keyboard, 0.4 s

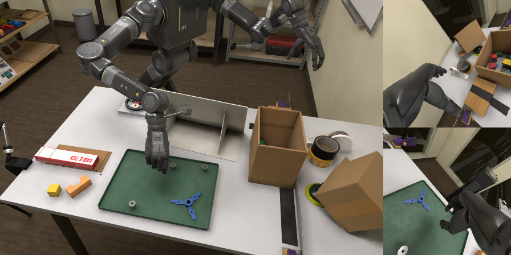R -80 720 590, 0 100 0, 10 0 -99, 14, tips 15 26 124, 15 67 126, 6 43 74, -10 40 66, -21 39 59. L 450 521 966, 0 100 0, -72 0 70, 96, tips 15 12 123, 21 -106 124, 4 -106 125, -13 -107 122, -28 -104 102. Base. Camera 871, 1 67 74, 100 -2 0

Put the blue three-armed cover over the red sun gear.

B 20 24 8.8
